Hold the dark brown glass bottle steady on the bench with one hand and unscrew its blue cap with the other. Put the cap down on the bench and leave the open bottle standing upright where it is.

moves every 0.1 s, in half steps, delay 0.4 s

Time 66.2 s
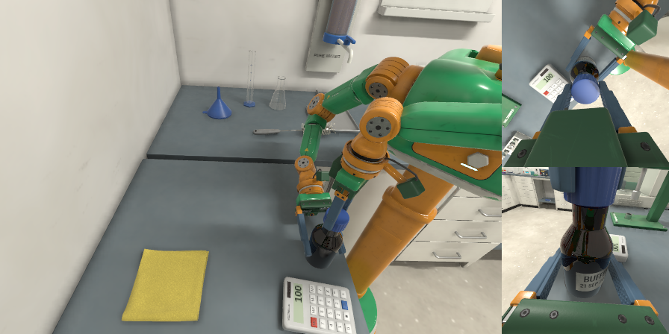C541 R549628321509529405400500491069e559585419 L549600327500600500570500571046e595530304

R504472499 L504484499
L504494499
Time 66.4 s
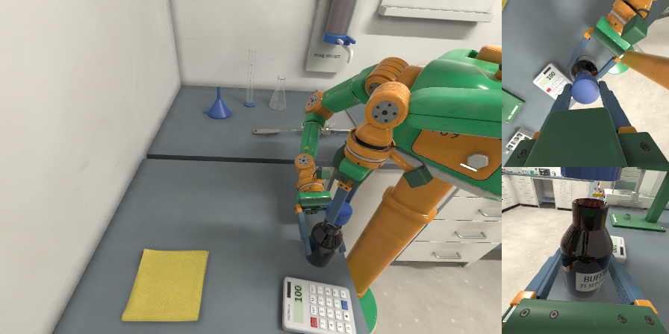C541 R549624321509530405400500491069e557581421 L549593327500600500570500571046e596527305

hold
hold
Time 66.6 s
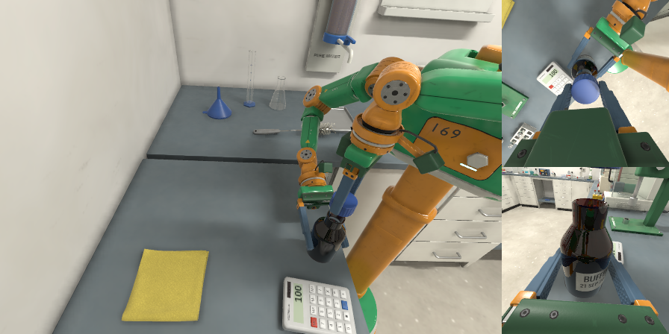C541 R549619321509530405400500491069e555578422 L549588327500600500570500571046e596525305

R486498512500508500500
R465498521500516500500 L503502500
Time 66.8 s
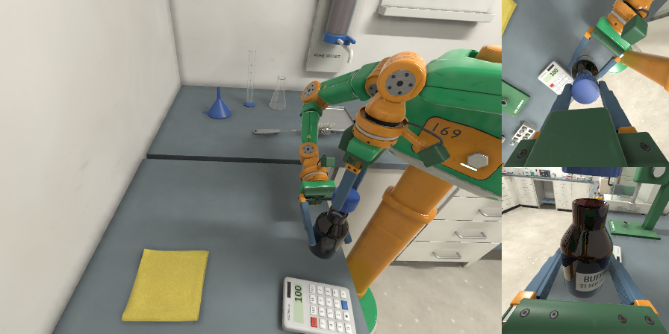C541 R549617321509529405400500491069e555577422 L549587327500600500570500571046e596525306

R442498533500530500500 L504516499500506500500
R421498545500540500500 L506532498500512500500
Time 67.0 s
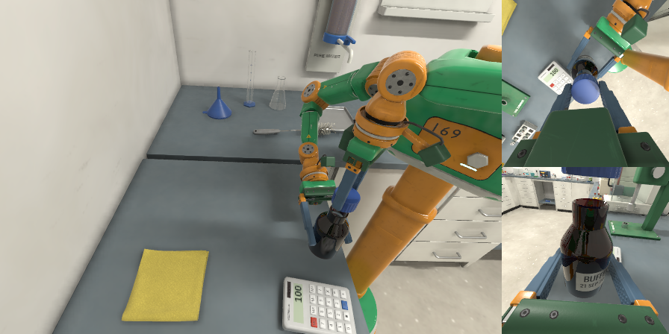C541 R549617321509529405400500491069e555578422 L549587327500600500570500571046e596525306

R406498555500548500500 L506554495500520500500
R399498560500552500500 L506574492500526500500
